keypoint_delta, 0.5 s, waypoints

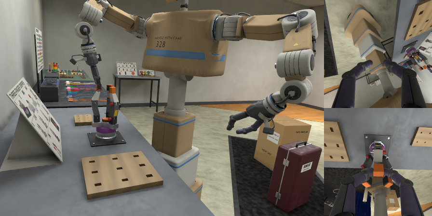R -277 157 970, 22 97 13, -42 -3 91, 17, tips 0 -16 145, 0 18 146. L 277 235 717, -42 72 56, -91 -34 -24, 25, tips 0 21 146, 0 -20 147. Base. Camera 422, 2 24 97, 100 -8 0

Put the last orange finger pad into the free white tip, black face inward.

R497512500499499515511500488t500526486i500461477 L500500500500500500501500500i500500500 B500500500
